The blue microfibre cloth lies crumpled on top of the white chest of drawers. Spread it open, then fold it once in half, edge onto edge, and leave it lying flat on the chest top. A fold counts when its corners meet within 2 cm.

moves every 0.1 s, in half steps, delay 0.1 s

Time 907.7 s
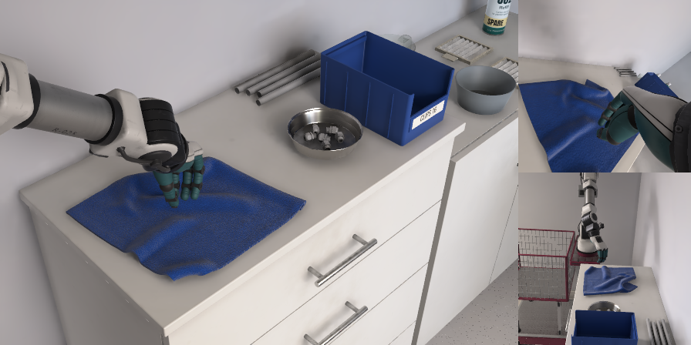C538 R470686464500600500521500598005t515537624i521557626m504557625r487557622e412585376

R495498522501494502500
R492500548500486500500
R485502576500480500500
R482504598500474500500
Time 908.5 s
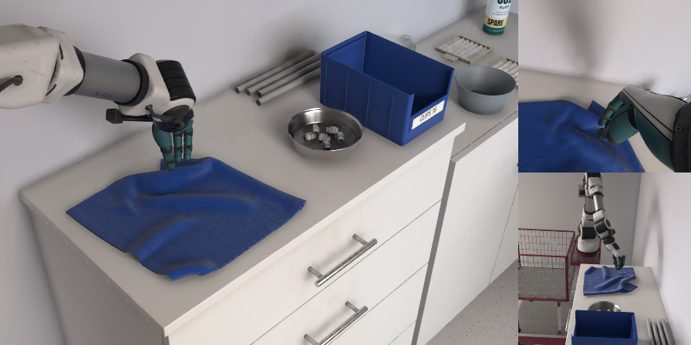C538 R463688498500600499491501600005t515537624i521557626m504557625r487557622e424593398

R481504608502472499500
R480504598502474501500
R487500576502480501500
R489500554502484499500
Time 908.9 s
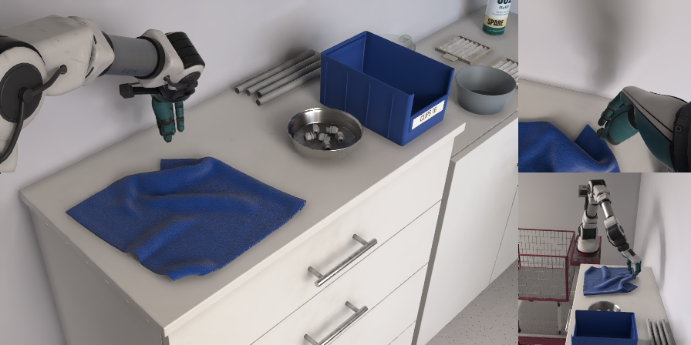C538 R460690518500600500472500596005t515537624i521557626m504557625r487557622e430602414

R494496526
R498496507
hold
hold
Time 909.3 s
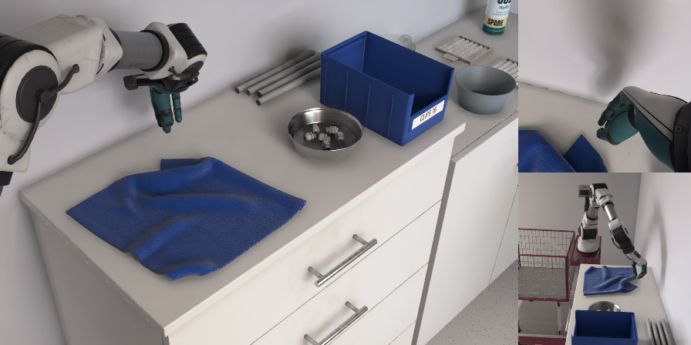C538 R459690522500600500469500595005t515537624i521557626m504557625r487557622e431604417

R502516483
R501536473
R503550470
R502556477
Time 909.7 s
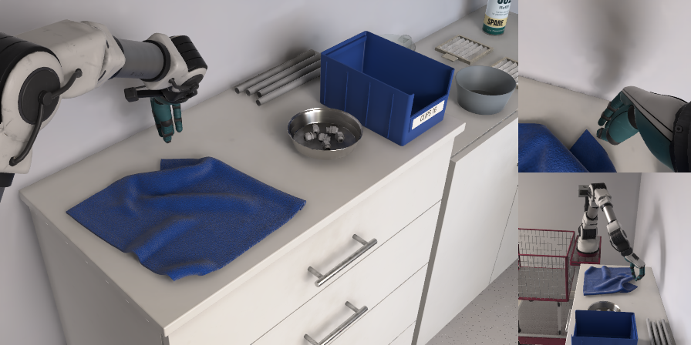C538 R459697519500600500469500595005t515537624i521557626m504557625r487557622e433604415

R500552485
R500542494
R499530498
R500520500500502500500
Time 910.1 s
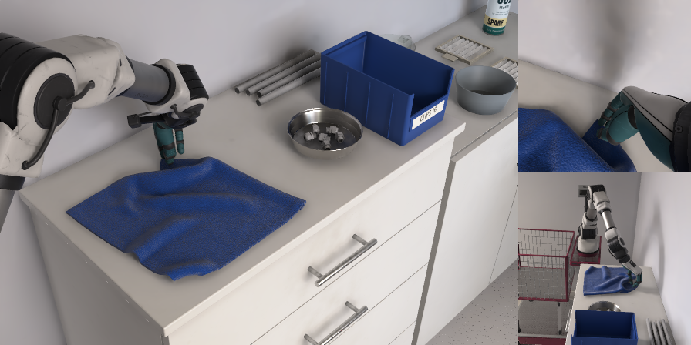C538 R459707517500600500469500595005t515537624i521557626m504557625r487557622e436606417

R501512512500510500500
R506502530500518500500
R508498546500528500500t499500500i500501500
R512500553500534500500i500502500
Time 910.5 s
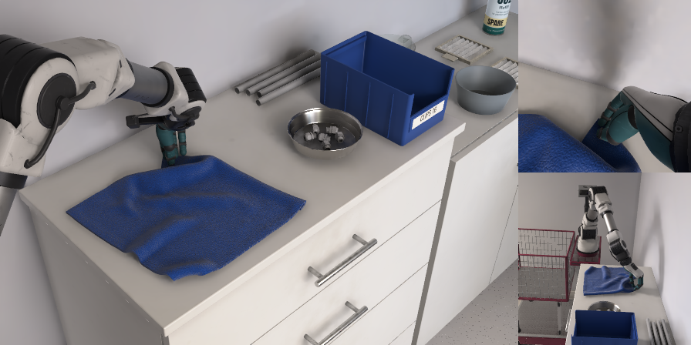C538 R460708523500600500480500598004t515537624i521555625m504556625r487557622e434609421

R512500555500536500500
R518500551500534500500
R524500552502536499500
R529498548502536499500
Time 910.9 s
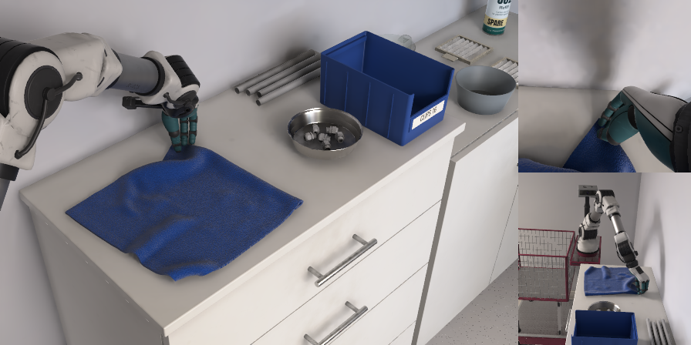C538 R464708534499600500505500600005t515536624i521556625m504556625r487557622e427613430

R531500548500536500500t500501500i500502501m500502501
R533500547499536498500
R534498545501536498500
R534498545501534498500i501502500
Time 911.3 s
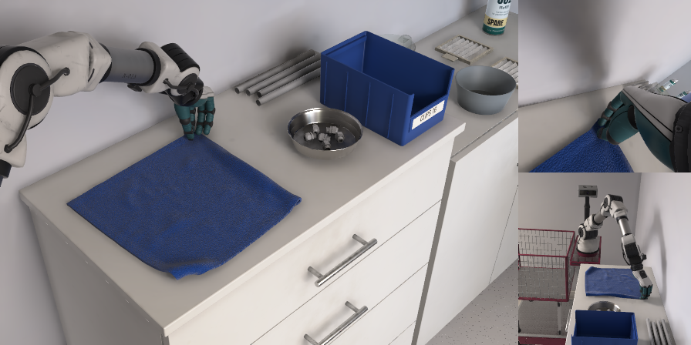C538 R471708544500600500530500595004t515537624i521557625m504556625r487557622e420621441

R529500538502528499500
R520498528500522500500
R512498513500514500500i500502501m500502500
hold
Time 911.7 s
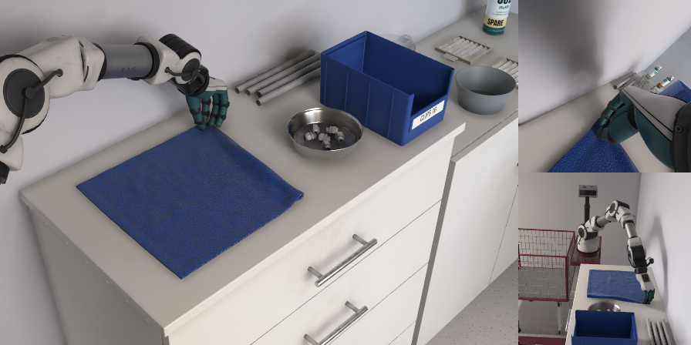C538 R475708551499600500545501589005t515537624i522557625m504557625r487557622e416628447

hold
hold
R498476494t500486500i500514500m500514500r500508499
R499454490t501477499i499522499m500520499r500515499
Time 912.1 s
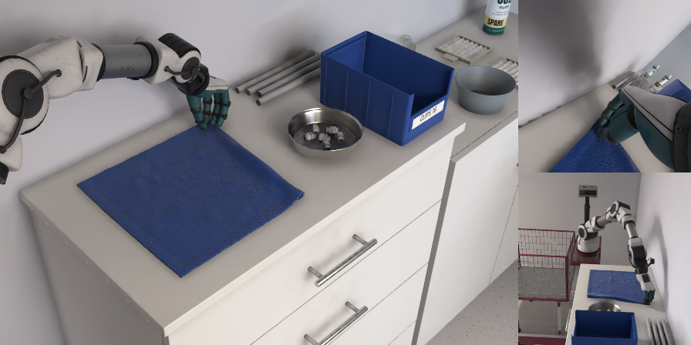C538 R475707550499600500545500589011t515535624i521561626m504561625r487559622e416628447

R497428482m500518500r500513500
R496422478500502500500t500492500i500506500m500506501r500511500
R495432474500504500500t499500501i500498501m500499501r500505500
R495458474500506500500t499503500m500497500
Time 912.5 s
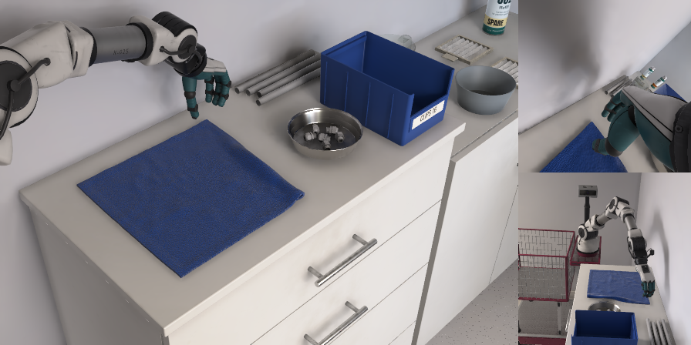C538 R474694547500600500546500589044t515517624i521576626m504576626r487574621e413621442

R499476480t500502500i500498500
hold
hold
hold
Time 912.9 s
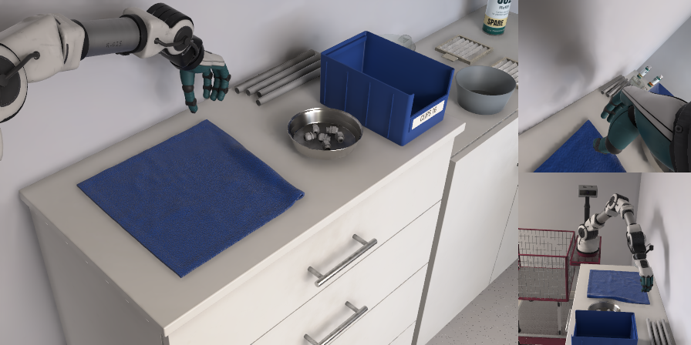C538 R474691545500600500548500588041t515519624i521574626m504575625r487575621e412619441

hold
hold
hold
R498496499
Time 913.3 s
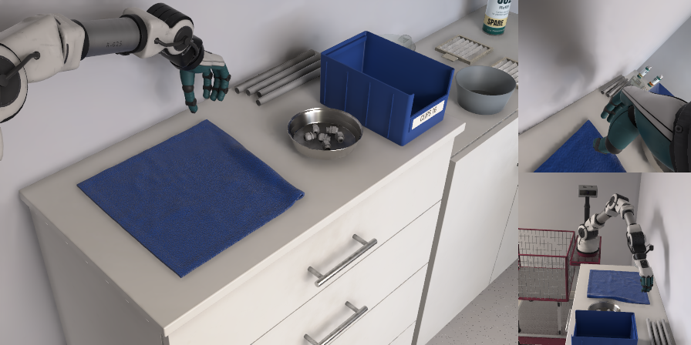C538 R474691545500600500548500588041t515519624i521574626m504575625r487575621e412619441

hold
hold
hold
R493514498500502500500
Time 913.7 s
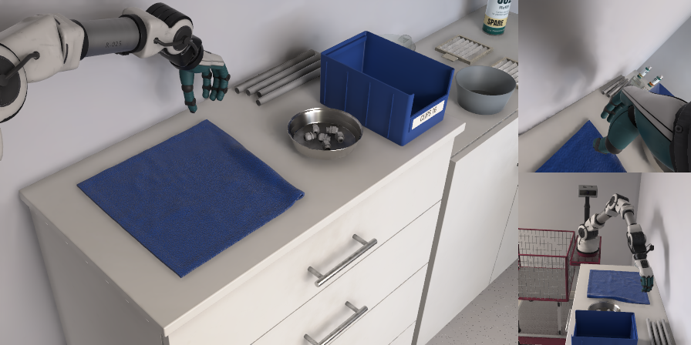C538 R474691545500600500548500588041t515519624i521574626m504575625r487575621e412619441

R487536499498502501500
R487552499
R494552500
R496544499
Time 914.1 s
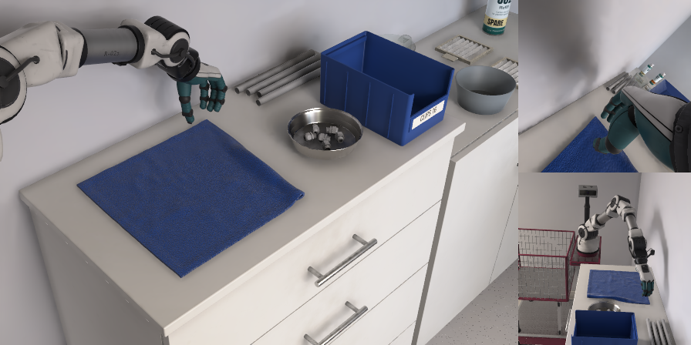C538 R472701546499600499549501587041t515519624i521574626m504575625r487575621e411622443

R499534496
R501526496
R499520496
R499510498
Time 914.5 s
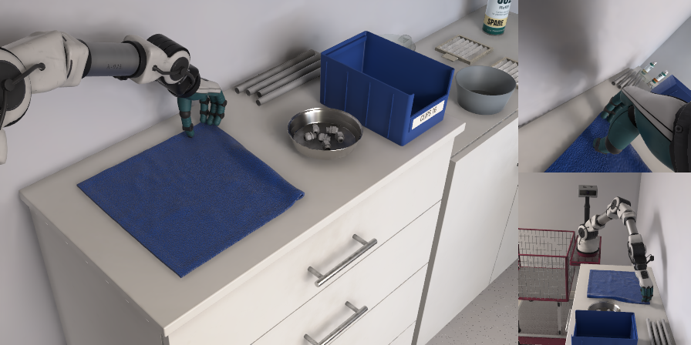C538 R472708545499600499549501587041t515519624i521574626m504575625r487575621e412624445

hold
hold
hold
Rt500505500i500495500m500496500r500495500
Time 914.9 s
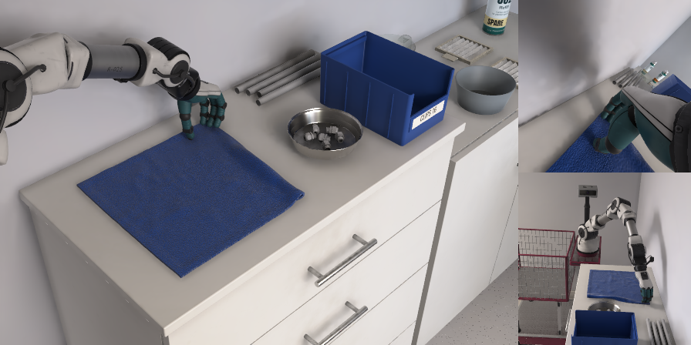C538 R472708546500600499549501587040t515519624i521574625m504574625r487575621e412624445

hold
Ri500495500m500496500
Rt500504500i500495500m500496500r500495500
Rt500504500i500495500m500496500
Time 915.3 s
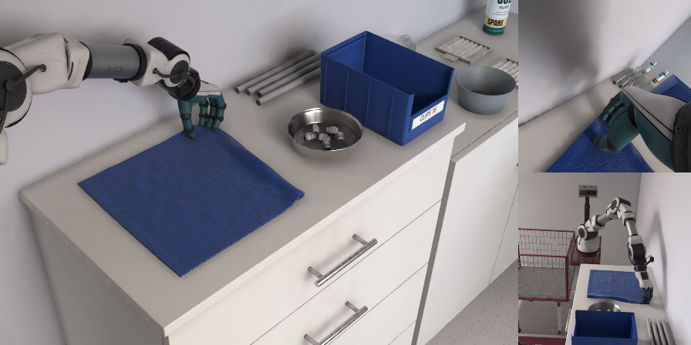C538 R472708546500600499549501587031t515523624i521568626m504569625r487569621e412624445

Rt500505500i500495500m500496500r500496500
Rt500505500i500494500m500496501r500496500
Rt500505500i500494500m500496501r500496500
Rt500505500i500494500m500495500r500496500
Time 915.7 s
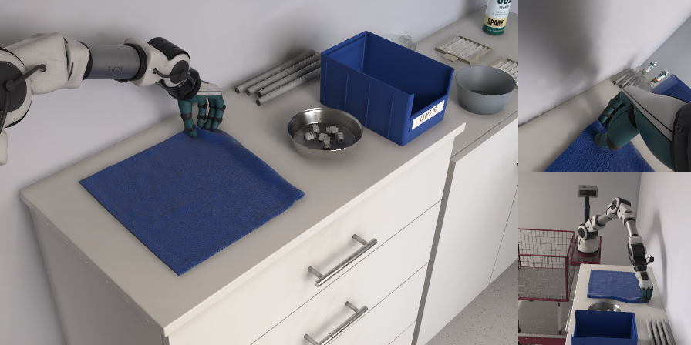C538 R472708546499600499549501587020t515528625i521562626m504564626r487563621e412624445

Rt500505500i500494500m500494500r500495500
Rt500506500i500494500m500495500
Rt500506500i500494500m500495500r500495500
Rt500506500i500494500m500495500r500495500
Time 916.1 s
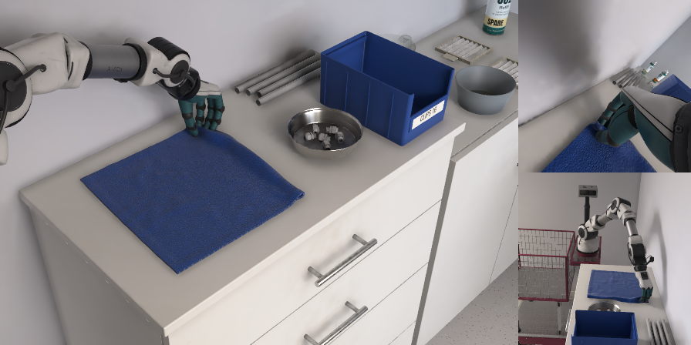C538 R472708546499600499549501587008t515534625i521555626m504557625r487558621e412624445

Rt500507500i500493499m500495500r500495500
Rt500508499i500493498m500495500r500495500
Rt500505499m500494500r500495500
Ri500496499m500494499r500495500
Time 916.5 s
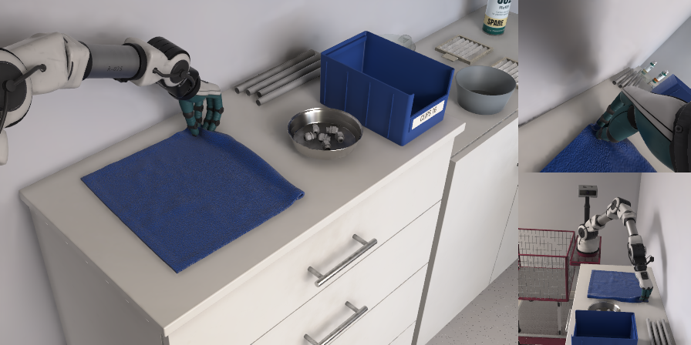C538 R472708546499600499549501587003t515535626i521552626m504553626r487552622e412624445

Rt500508498m500498499r500495500
Rt501513497i499494498m500498498
Rt501515496i499492497
hold
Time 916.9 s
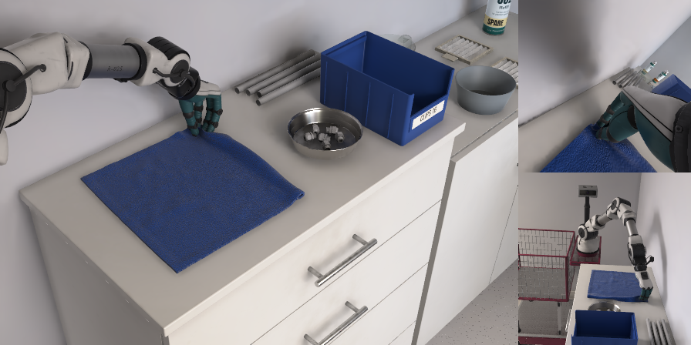C538 R472708546499600499549501587002t515536626i521552626m504552626r487547622e412624445

hold
R494476485
R487452472e478470479
R479430460502500499500
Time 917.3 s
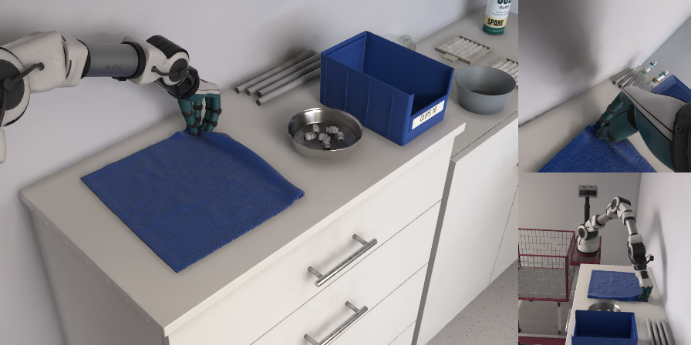C538 R471704543499600499549501587001t515536626i522553626m504552626r487547622e410621442

R469426454502500499500
R461432446502502499500
R447444441
R442456437500502500500
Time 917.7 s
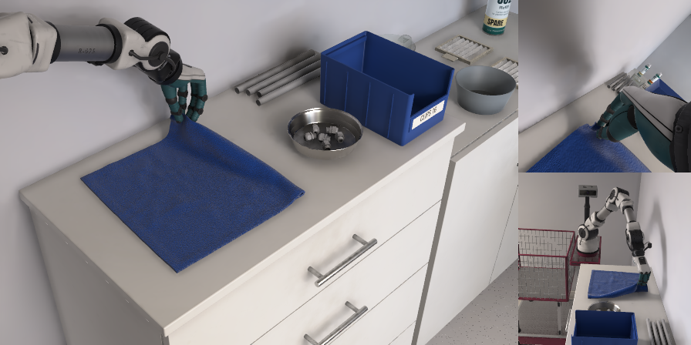C538 R463691533500600500549500587001t515536626i522553626m504552626r487547622e402609431

R437462434
R433474435
R434484439
R443492447
